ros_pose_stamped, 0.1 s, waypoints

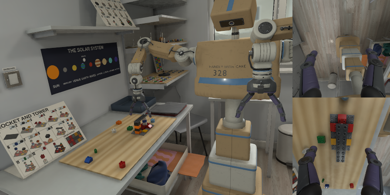R 143 -563 128, 0 0 -100, -2 100 0, 126, tips 0 -74 146, 0 74 147. L 391 120 280, 0 0 -100, 0 -100 0, 126, tips 0 75 146, 0 -74 147. Base. Camera 1194 103 591, -83 -48 -27, -47 88 -10
right_pose: {position: {x: 0.1433, y: -0.5625, z: 0.1284}, orientation: {x: -0.009, y: 1.000, z: -0.001, w: 0.002}}
right_gripper: {position: 0.1261}
right_thumb: {thumb_x: 0.0000, thumb_y: -0.0741, thumb_z: 0.1460}
right_index: {index_x: 0.0000, index_y: 0.0740, index_z: 0.1468}
left_pose: {position: {x: 0.3908, y: 0.1203, z: 0.2799}, orientation: {x: -1.000, y: 0.000, z: 0.001, w: 0.001}}
left_gripper: {position: 0.1261}
left_thumb: {thumb_x: 0.0000, thumb_y: 0.0746, thumb_z: 0.1460}
left_index: {index_x: 0.0000, index_y: -0.0741, index_z: 0.1465}
base: {forward: 0.0000, left: 0.0000, turn_left: 0.000}

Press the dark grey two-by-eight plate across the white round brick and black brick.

right_pose: {position: {x: 0.1428, y: -0.5673, z: 0.1278}, orientation: {x: -0.001, y: 1.000, z: 0.000, w: 0.004}}
right_gripper: {position: 0.1152}
right_thumb: {thumb_x: 0.0000, thumb_y: -0.0621, thumb_z: 0.1470}
right_index: {index_x: 0.0000, index_y: 0.0620, index_z: 0.1468}
left_pose: {position: {x: 0.3905, y: 0.1203, z: 0.2799}, orientation: {x: -1.000, y: 0.000, z: 0.001, w: 0.000}}
base: {forward: -0.0006, left: 0.0000, turn_left: 0.000}
